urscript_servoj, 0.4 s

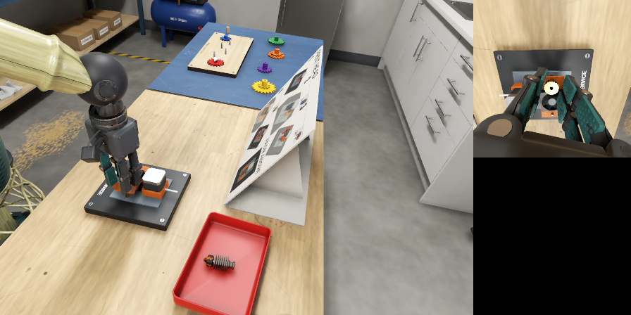R joints 146 6 45 103 149 59 150, 643 93 86, 0 1 -100, -100 9 0, 28. Torso joints 422. Camera 1025 -255 573, -26 71 -65, 91 41 8
servoj([2.5469, 0.1070, 0.7799, 1.7957, 2.5922, 1.0236, 2.6211])
rq_move(191)
set_torso([0.422])

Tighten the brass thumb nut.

servoj([2.4303, 0.2059, 0.9301, 1.7929, 2.4055, 1.1239, 2.0290])
